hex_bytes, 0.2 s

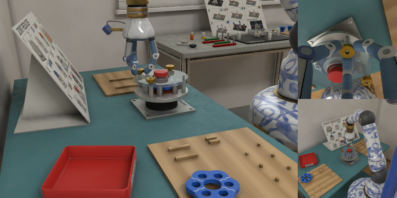R -35 249 903, -1 100 0, 62 0 79, 24, tips 0 -20 147, 17 10 146, -18 10 147. Base. Camera 361, -1 36 93, 100 3 0

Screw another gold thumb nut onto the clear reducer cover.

8048057FA7F77FA2CECBC8007DC8018298138027DD81B7FC800800800
